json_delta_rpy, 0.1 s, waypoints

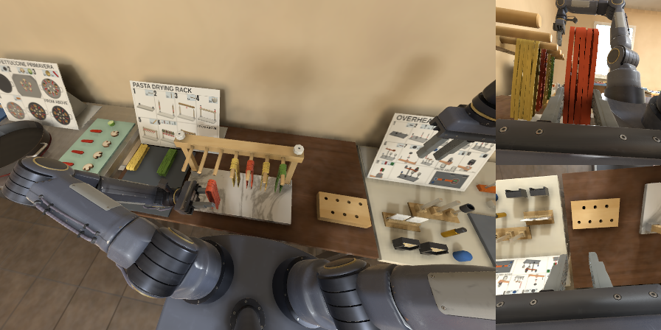R 386 -398 372, 0 0 -100, 0 100 0, 30. L 267 167 166, 0 -96 30, -100 1 1, 37. Base. Camera 42 11 731, 55 9 -83, 16 -99 0

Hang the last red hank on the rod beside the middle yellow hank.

{"right": {"position": {"x": 0.2, "y": 0.3, "z": 0.0}, "rotation": {"roll": 0.1, "pitch": -0.2, "yaw": 0.4}}, "left": {"position": {"x": 14.8, "y": -3.7, "z": 0.0}, "rotation": {"roll": -0.5, "pitch": -0.4, "yaw": 0.2}, "grip": 0.30}, "base": {"forward": 0.0, "left": 0.1, "turn_left": 0.0}}
